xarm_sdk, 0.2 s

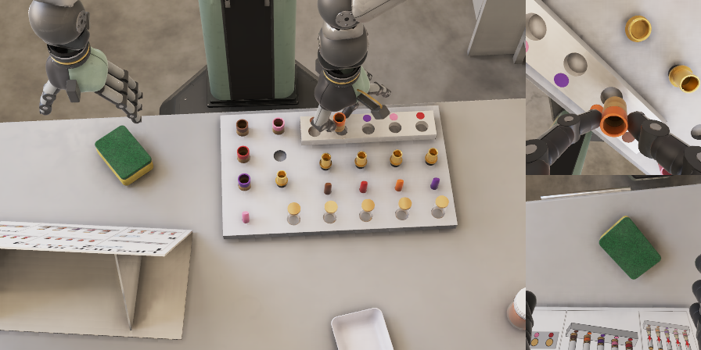R 450 -251 1076, 0 0 -100, 0 100 0, 126, tips 0 -75 145, 23 74 147, 0 74 147, -23 74 147. L 427 161 974, -3 4 -100, 65 -76 -5, 18, tips 0 19 144, 23 -93 137, 0 -16 146, -23 -93 137. Base. Camera 1197 31 2255, -46 0 -89, 3 100 -2
right.set_servo_cartesian([450.2, -250.8, 1076.2, 180.0, 0.0, -180.0])
right.set_gripper_position(850)
right.move_thumb(0.0, -75.3, 145.1)
right.move_index(23.0, 73.6, 146.7)
right.move_middle(0.0, 73.6, 146.7)
right.move_ring(-23.0, 73.6, 146.7)
left.set_servo_cartesian([426.9, 161.0, 973.6, -177.2, 0.0, 40.7])
left.set_gripper_position(121)
left.move_thumb(0.0, 19.2, 144.4)
left.move_index(23.0, -92.6, 136.5)
left.move_middle(0.0, -16.4, 146.1)
left.move_ring(-23.0, -92.6, 136.5)
base.move(0.0, 0.0, 0.0)

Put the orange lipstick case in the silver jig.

right.set_servo_cartesian([450.4, -250.6, 1076.1, 180.0, 0.0, -179.9])
left.set_servo_cartesian([427.5, 167.4, 967.9, -177.1, -0.1, 40.8])
left.set_gripper_position(19)
left.move_thumb(0.0, 15.2, 142.9)
left.move_index(23.0, -87.8, 139.2)
left.move_middle(0.0, -9.9, 143.9)
left.move_ring(-23.0, -87.8, 139.2)
base.move(0.0, 0.1, 0.0)
